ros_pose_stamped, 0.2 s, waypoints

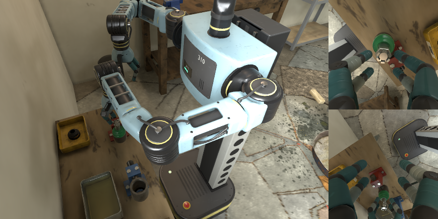R 309 -238 226, 0 0 -100, -87 50 1, 56, tips 19 -36 131, 19 36 131, -19 37 131, -19 -36 131. L 400 -74 156, -1 1 -100, 82 -57 -1, 37, tips 19 26 131, 19 -27 131, -19 -26 131, -19 27 131. Base. Camera 457 494 778, -28 -63 -72, -91 41 0
right_pose: {position: {x: 0.3089, y: -0.2385, z: 0.2258}, orientation: {x: 0.502, y: -0.865, z: -0.003, w: 0.000}}
right_gripper: {position: 0.0557}
right_thumb: {thumb_x: 0.0187, thumb_y: -0.0361, thumb_z: 0.1314}
right_index: {index_x: 0.0186, index_y: 0.0358, index_z: 0.1306}
right_middle: {middle_x: -0.0186, middle_y: 0.0366, middle_z: 0.1310}
right_ring: {ring_x: -0.0186, ring_y: -0.0362, ring_z: 0.1312}
left_pose: {position: {x: 0.3998, y: -0.0736, z: 0.1558}, orientation: {x: -0.886, y: -0.464, z: 0.001, w: 0.004}}
left_gripper: {position: 0.0371}
left_thumb: {thumb_x: 0.0187, thumb_y: 0.0265, thumb_z: 0.1314}
left_index: {index_x: 0.0186, index_y: -0.0268, index_z: 0.1308}
left_middle: {middle_x: -0.0186, middle_y: -0.0263, middle_z: 0.1309}
left_ring: {ring_x: -0.0186, ring_y: 0.0267, ring_z: 0.1310}
base: {forward: 0.0000, left: 0.0000, turn_left: 0.000}

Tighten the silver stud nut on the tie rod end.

right_pose: {position: {x: 0.3089, y: -0.2382, z: 0.2259}, orientation: {x: 0.502, y: -0.865, z: -0.003, w: 0.000}}
right_gripper: {position: 0.0560}
right_thumb: {thumb_x: 0.0187, thumb_y: -0.0360, thumb_z: 0.1314}
right_index: {index_x: 0.0186, index_y: 0.0362, index_z: 0.1306}
right_middle: {middle_x: -0.0186, middle_y: 0.0362, middle_z: 0.1309}
right_ring: {ring_x: -0.0186, ring_y: -0.0359, ring_z: 0.1311}
left_pose: {position: {x: 0.4100, y: -0.0766, z: 0.1552}, orientation: {x: -0.714, y: -0.700, z: 0.000, w: 0.001}}
left_gripper: {position: 0.0373}
left_thumb: {thumb_x: 0.0187, thumb_y: 0.0264, thumb_z: 0.1314}
left_index: {index_x: 0.0186, index_y: -0.0268, index_z: 0.1312}
left_middle: {middle_x: -0.0186, middle_y: -0.0263, middle_z: 0.1308}
left_ring: {ring_x: -0.0186, ring_y: 0.0259, ring_z: 0.1313}
